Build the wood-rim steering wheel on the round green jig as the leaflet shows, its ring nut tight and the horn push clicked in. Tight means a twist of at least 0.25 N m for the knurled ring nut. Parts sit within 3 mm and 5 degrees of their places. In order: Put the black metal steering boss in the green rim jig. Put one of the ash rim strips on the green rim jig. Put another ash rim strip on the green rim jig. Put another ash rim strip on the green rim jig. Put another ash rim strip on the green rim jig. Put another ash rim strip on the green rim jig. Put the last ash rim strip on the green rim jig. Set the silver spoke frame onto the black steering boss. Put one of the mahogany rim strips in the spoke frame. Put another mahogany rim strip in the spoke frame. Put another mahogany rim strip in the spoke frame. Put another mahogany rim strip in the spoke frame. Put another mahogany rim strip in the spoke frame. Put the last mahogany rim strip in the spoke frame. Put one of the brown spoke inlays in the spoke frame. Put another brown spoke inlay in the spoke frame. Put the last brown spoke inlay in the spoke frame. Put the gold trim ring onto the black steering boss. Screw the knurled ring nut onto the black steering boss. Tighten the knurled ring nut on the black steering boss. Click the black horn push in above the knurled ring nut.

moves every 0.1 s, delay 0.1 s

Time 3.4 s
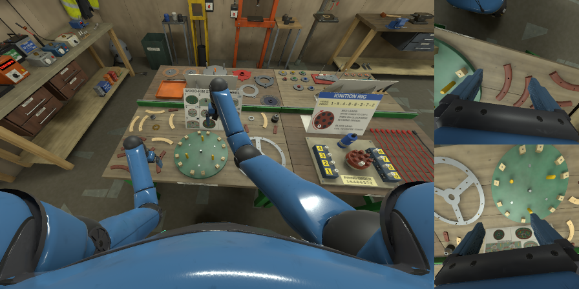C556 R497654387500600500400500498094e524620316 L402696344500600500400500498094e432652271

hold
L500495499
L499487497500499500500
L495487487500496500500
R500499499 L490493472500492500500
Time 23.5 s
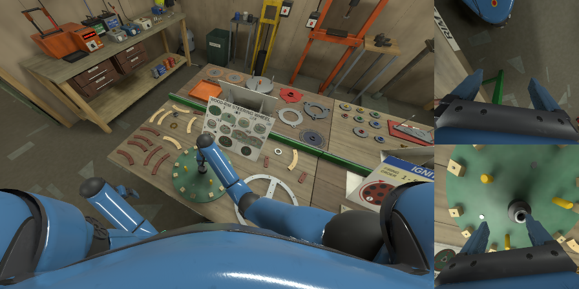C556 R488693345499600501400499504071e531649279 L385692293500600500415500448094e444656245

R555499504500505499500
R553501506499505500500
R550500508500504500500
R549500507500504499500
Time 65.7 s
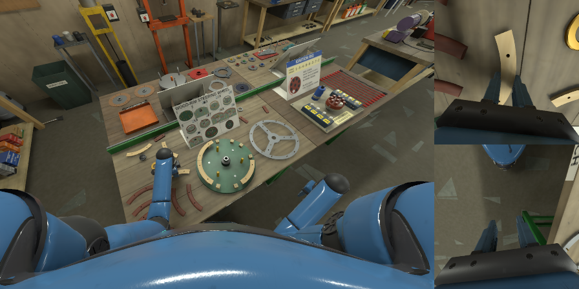C556 R605692297501600501435500576040e547656246 L433712339500600500461500592026e441655259

L501470499
L501480499
hold
L500499500
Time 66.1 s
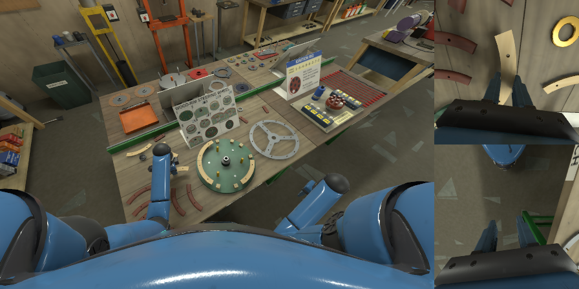C556 R605692297501600501435500576040e547656247 L433703339500600500461500592026e441655260

hold
L500498500
L500493500500503500500
L500486500500507500500
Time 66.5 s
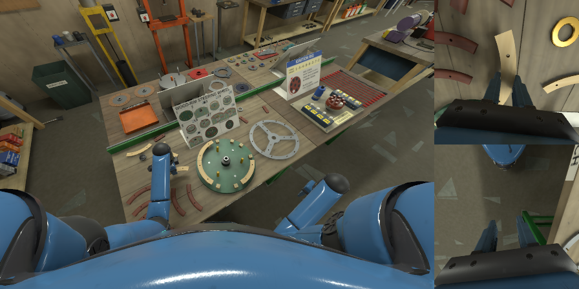C556 R605692297501600501435500576040e547656246 L433701339500600500463500593026e441655260

L499481500500510500500
L499478500500511500500
L499481500500509500500
L499487500500507500500
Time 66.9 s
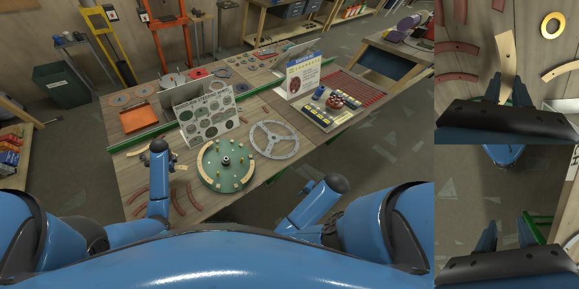C556 R605692297501600501435500576040e547656246 L433692339500600500478500598026e440655262

L499494500
L500498500500501500500
hold
hold
B501500499
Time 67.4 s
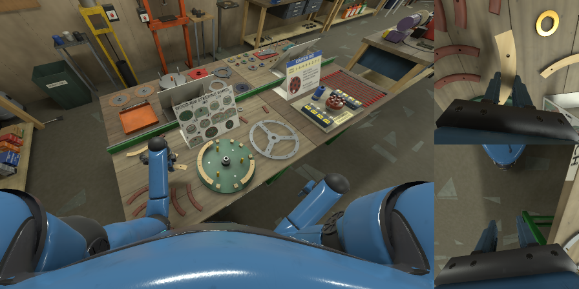C556 R605692297501600501435500576040e547656246 L433691339500600500480500598026e440654262

B505498492
B513494479
B522490466
R502502503499500501500 B527488459
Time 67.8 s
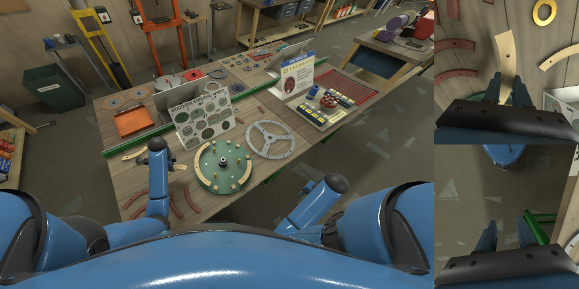C556 R606691298501600501435500576040e547656247 L433691340501600501480499598026e440655261

B528488457
B525489461
B519492470
R499498496 B510496484
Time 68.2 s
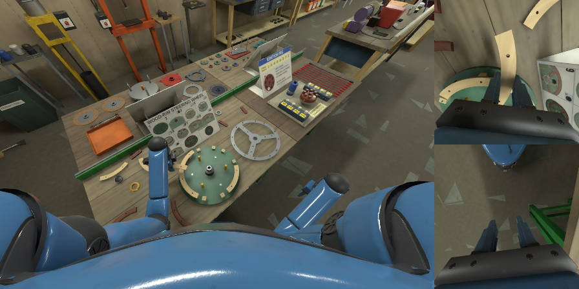C556 R605692296500600500435500576040e546656244 L432692338500600499480501598026e439654260

hold
hold
hold
hold
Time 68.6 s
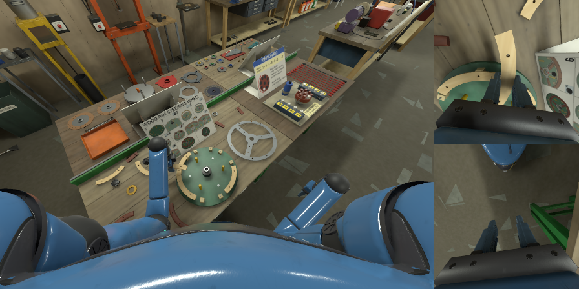C556 R606691298500600500435500576040e548656248 L433691339500600500480500598026e441655263

hold
hold
hold
hold
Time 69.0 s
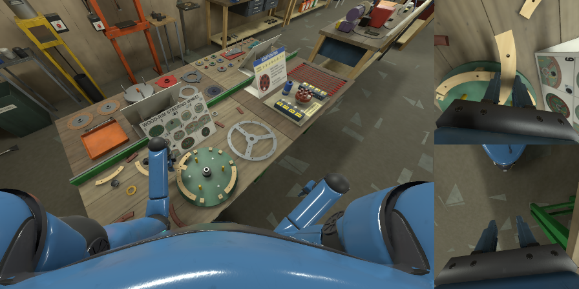C556 R605692297500600500435500576040e547656246 L432691339500600500480500598026e440654262

L500499500
L507500507
L516500517
L523500525
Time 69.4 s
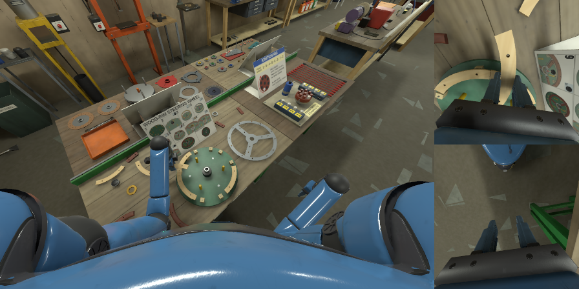C556 R605692297500600500435500576040e548656247 L436691343500600500480500598026e441654266

L527501530
L531501534
L535500536
L536499536
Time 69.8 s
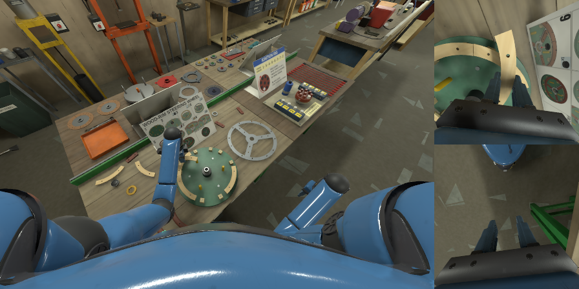C556 R605692297500600500435500576040e547656247 L450692357500600500480500598026e444650279

L535499536
L535502536
L535505534
L530508530
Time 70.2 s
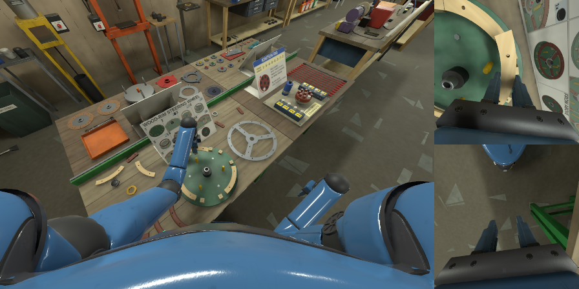C556 R605692297500600500435500576040e547656247 L466693373500600499480501598026e451641295

L524511525
L514514515
L504515505
L499510500
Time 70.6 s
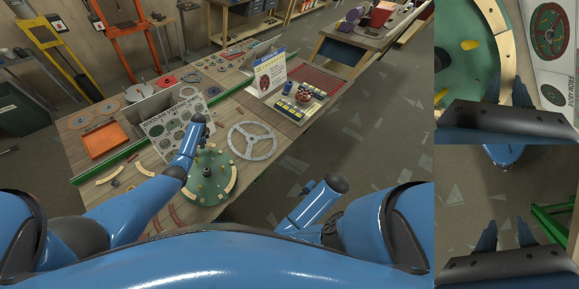C556 R605692297500600500435500576040e547656247 L472700380500600500480500598026e455636302

hold
hold
hold
L500503500
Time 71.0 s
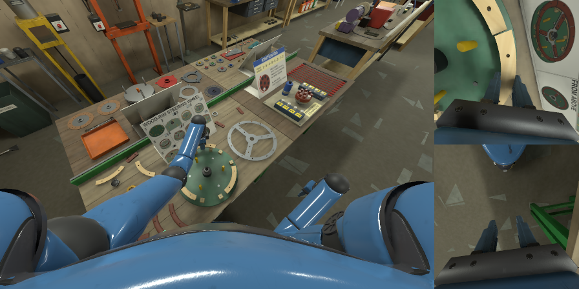C556 R605692297500600500435500576040e547656247 L472700380500600500480500598026e454636302

L500507500
L500506498
L500503496
L500501496
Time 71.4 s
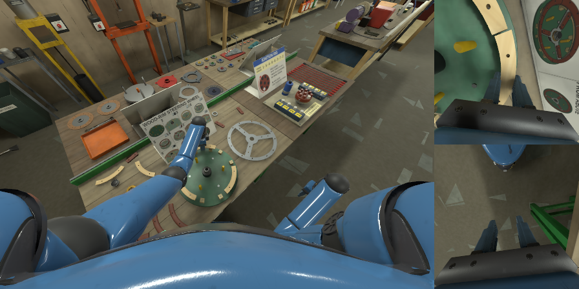C556 R605692297500600500435500576040e547656247 L472703379500600500480500598026e454636302

L501500496
L501502498
L501505500
L500506500
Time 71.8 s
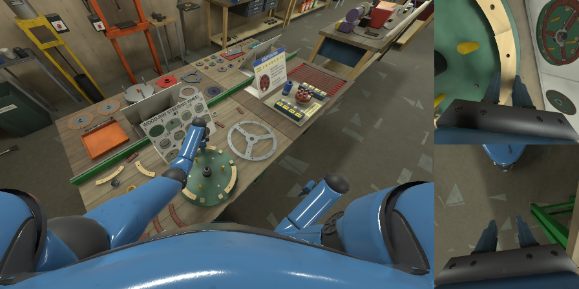C556 R605692297500600500435500576040e547656247 L473704379500600500480500598026e454637301

L500505499
L500502499
L500499499
hold
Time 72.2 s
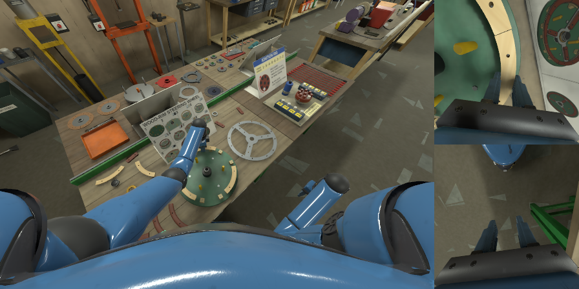C556 R605692297500600500435500576040e547656247 L473705379500600500480500598026e455637301

hold
L500499499500500500514
hold
hold
hold
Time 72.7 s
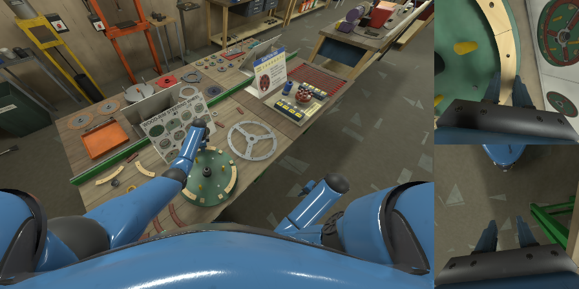C556 R605692297500600500435500576040e547656247 L473704378500600500480500598040e454637301

L500498500
L500488500
L497478499500501500500
L486473495500505500500
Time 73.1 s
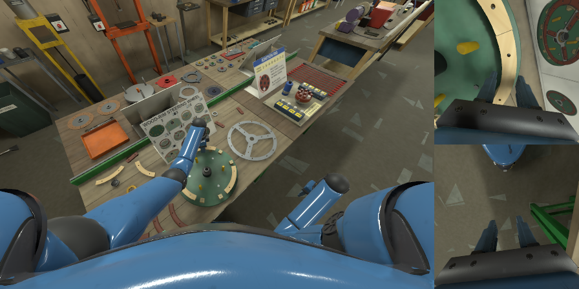C556 R605692297500600500435500576040e547656247 L473701378500600500480500598040e454638300

L472474490500508500500
L461483482499510500500
L454493476499511500500
L452499475500511500500
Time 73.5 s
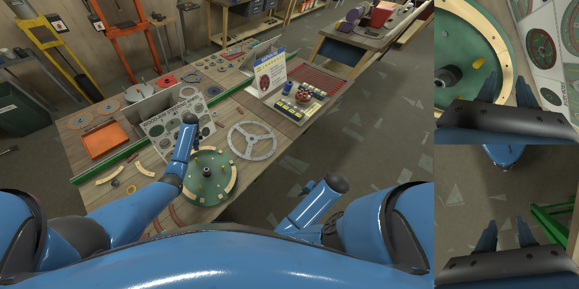C556 R605692297500600500435500576040e547656247 L459692372500600500493500600040e447644292

L453500475500511500500
L454500475499511501500
L455500475499511501500
L452500475500512500500
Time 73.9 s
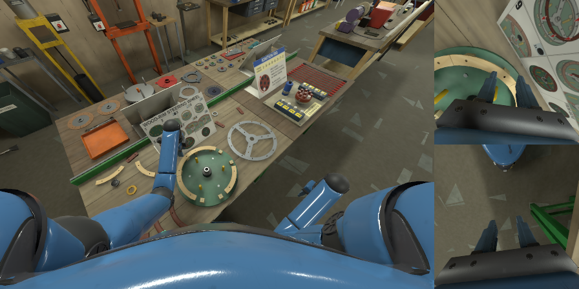C556 R605692297500600500435500576040e547656247 L438691361500600500510500599040e440649282

L450500476500512500500
L451500478500511501500
L452500480500511501500
L450499482499511501500
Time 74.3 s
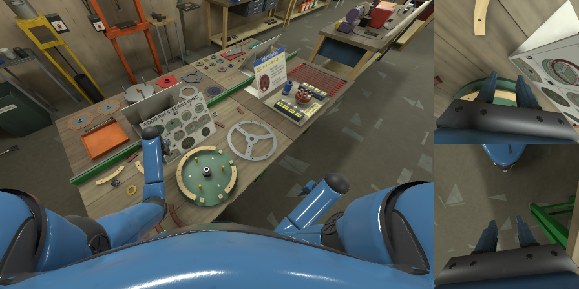C556 R605692297500600500435500576040e547656247 L417691351501600501528499596040e434651275

L448500484499511501500
L448503488500511500500
L450508491500511500500
L457515495500510501500
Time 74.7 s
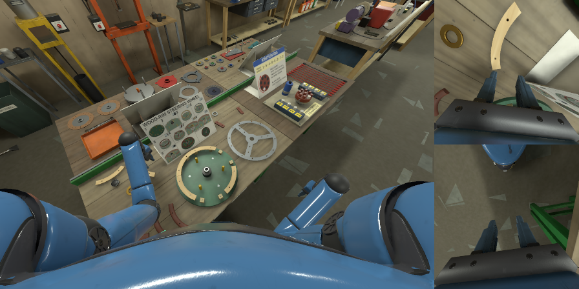C556 R605692297500600500435500576040e547656247 L391693344501600500546499589040e427650275

L466522498500509501500
L480524499500507501500
L492521500
L498513500500501501500
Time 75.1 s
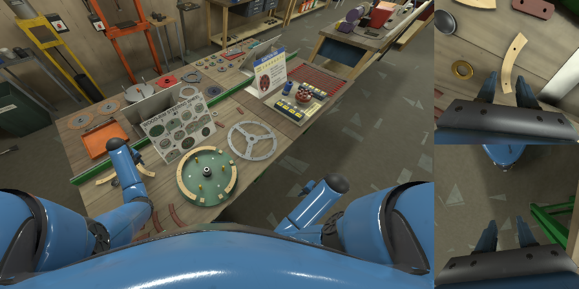C556 R605692297500600500435500576040e548656247 L381703343501600500555500584040e424649276

L500504500
hold
hold
L501510502
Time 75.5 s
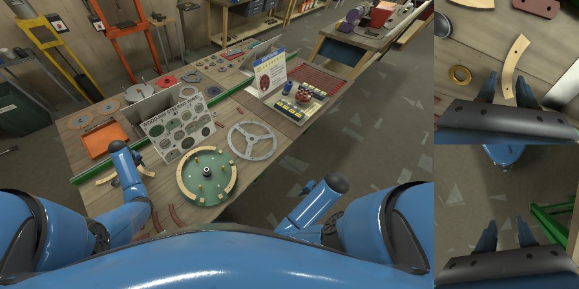C556 R605692297500600500435500576040e547656247 L381704343500600500555500584040e423649276

L501520503500501500500
L500522502
L500520500
L500514500
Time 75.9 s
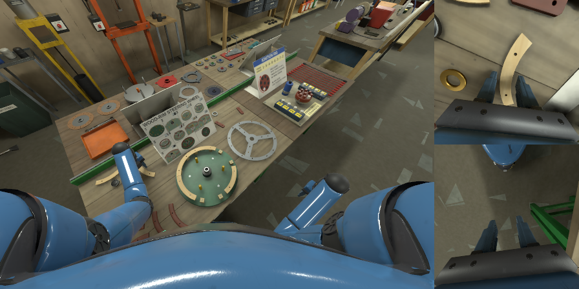C556 R605692297500600500435500576040e547656247 L381712344500600499556500583040e423649277

L500507500
L500502501
hold
L500500500
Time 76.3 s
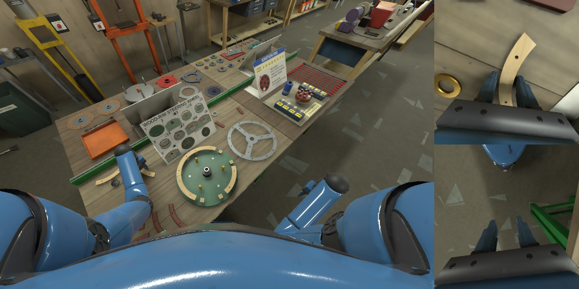C556 R605692297500600500435500576040e547656247 L381715344500600500556500583040e423649277

L500500500500500500460
hold
hold
hold
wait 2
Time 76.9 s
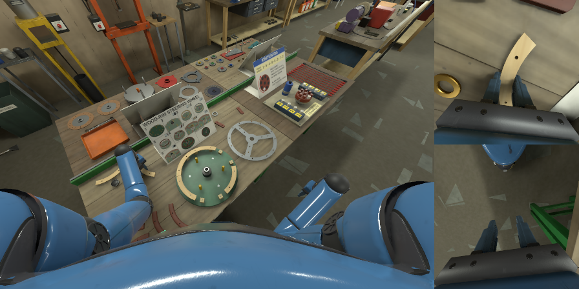C556 R605692297500600500435500576040e547656247 L381715344500600500556500583026e423649277

L500498500
L500491500
L500482500
L500474500
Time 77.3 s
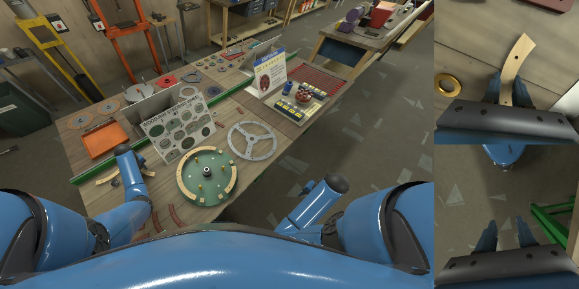C556 R605692297500600500435500576040e547656247 L381712344500600500556500583026e423649277

L501470499
L501480499
hold
hold
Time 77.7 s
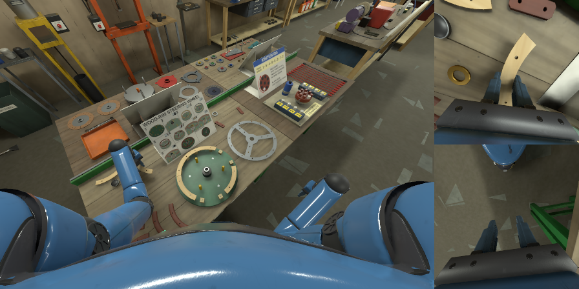C556 R605692297500600500435500576040e547656247 L381703344500600500556500583026e423649277

hold
L502489499500498500500
L507478496500495500500
L520476490500493500500
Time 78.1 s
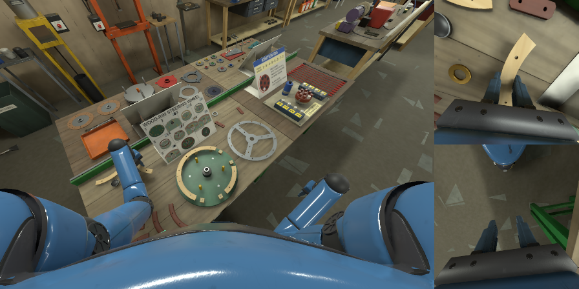C556 R605692297500600500435500576040e548656247 L383698344500600500553500585026e424649276

L532478484500492499500
L541487481500491499500
L547496479500491500500
L550499479500491500500
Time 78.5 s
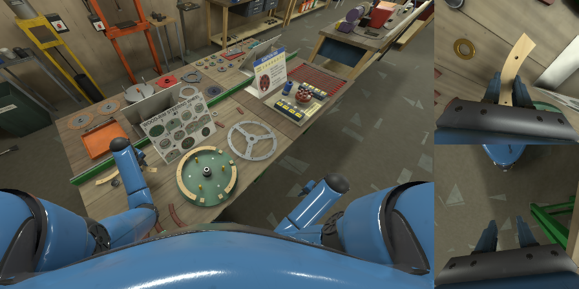C556 R605692297500600500435500576040e547656247 L397692337500600501542500591026e433653266

L551499479499490499500
L551499479499490499500
L552499478500490499500
L552500478500490499500
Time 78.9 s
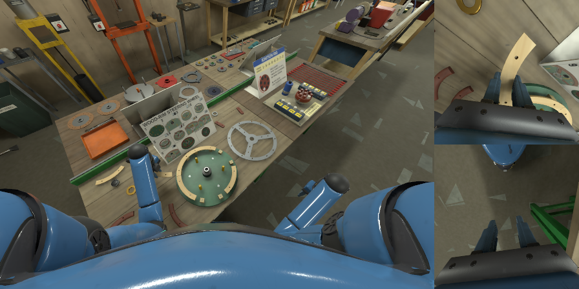C556 R605692297500600500435500576040e547656247 L422691326500600500527500596026e441656252

L551502478500490499500
L550502479500490499500
L550501480500490499500
L550501479500491499500
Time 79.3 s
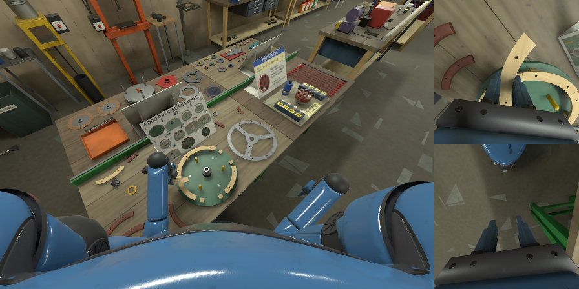C556 R605692297500600500435500576040e547656247 L442692318499600501513499599026e441656240

L551501477499491499500
L551501477499490499500
L550501477500490499500
L549502478500490499500
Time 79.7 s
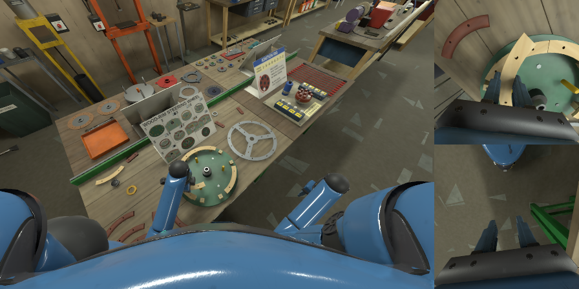C556 R605692297500600500435500576040e547656247 L467692307499600501497499600026e437655236

L547502479499490499500
L543506482499491499500
L537511484500492499500
L523516489500495499500
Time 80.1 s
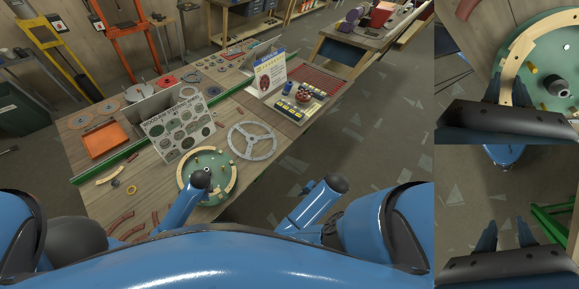C556 R605692297500600500435500576040e547656247 L484694299499600500484499599026e436655240

L511519495499497499500
L504513499
hold
hold
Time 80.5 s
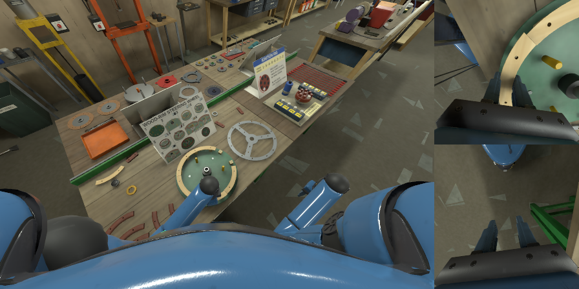C556 R605692297500600500435500576040e547656247 L489700297500600500480500598026e435655240

hold
L500504501
L500507502
L500506503
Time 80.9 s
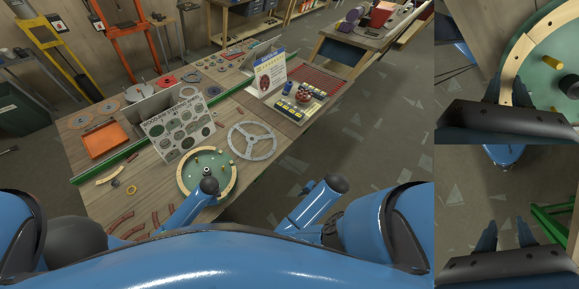C556 R605692297500600500435500576040e547656247 L489702298500600500480500598026e435655240

L500503504
L500502504
L500502504
L500503502
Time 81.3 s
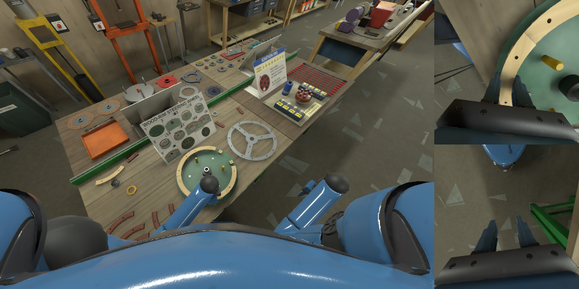C556 R605692297500600500435500576040e547656247 L489703300500600499480500598026e436655241

L500504500
L500505500
L499505500
L499504500
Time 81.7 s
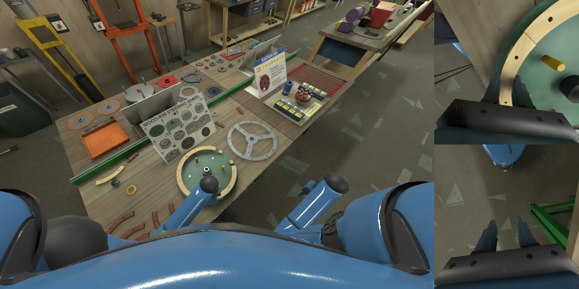C556 R605692297500600500435500576040e547656247 L489705300500600500481500598026e436655241

L500500501
hold
hold
hold
L500499501501499500515
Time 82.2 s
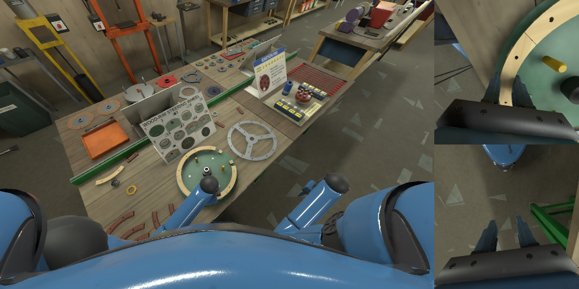C556 R605692297500600500435500576040e547656247 L489705300500600500481500598026e436655240

L500499501501499500514
hold
L500500501500500500500
hold
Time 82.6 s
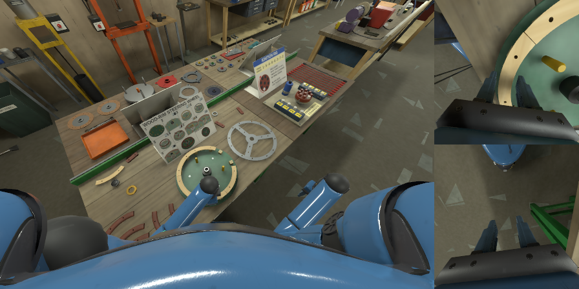C556 R605692297500600500435500576040e547656247 L488705300500600500480500598040e436655240

hold
L500493499
L499481499
L491474502500499500500
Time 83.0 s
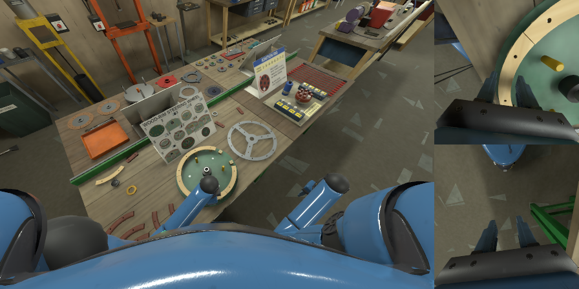C556 R605692297500600500435500576040e547656247 L488701300500600500480500598040e436655240

L477474506500497500500
L464479508500496500500
L454487509500495500500
L448495510500495500500
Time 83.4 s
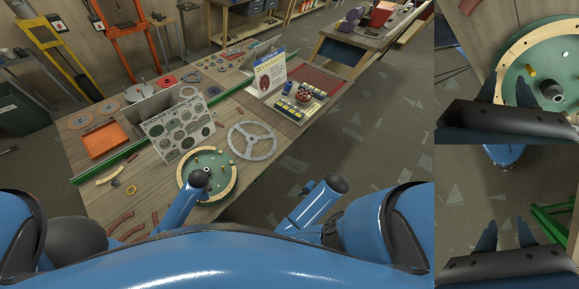C556 R605692297500600500435500576040e547656247 L474692303501600500475500597040e436655236

L447499512500495501500
L448501512500495501500
L449501512500495501500
L448502512500495501500
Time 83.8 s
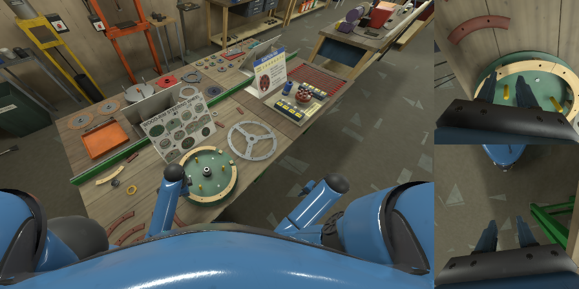C556 R605692297500600500435500576040e547656247 L451691308501600500467501595040e440655232

L448503512500495501500
L449503513500495502500
L451500513500495502500
L451498512500495501500
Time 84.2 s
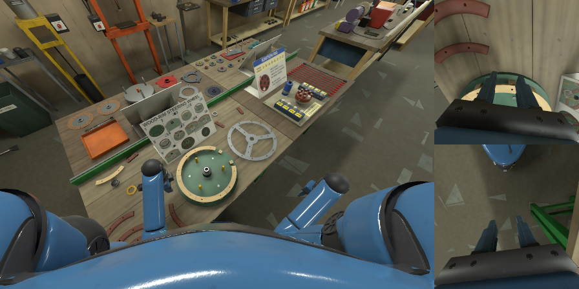C556 R605692297500600500435500576040e547656247 L426692314501600500459500591040e444655239

L449498511500495501500
L448498511500495501500
L448499511500495501500
L447501512500495501500
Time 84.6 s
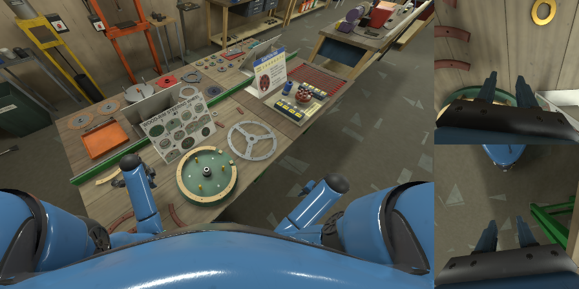C556 R605692297500600500435500576040e547656247 L403691319501600500452501588040e440656250

L446501512500495501500
L445500513500495501500
L444500514500495501500
L446500512500495501500
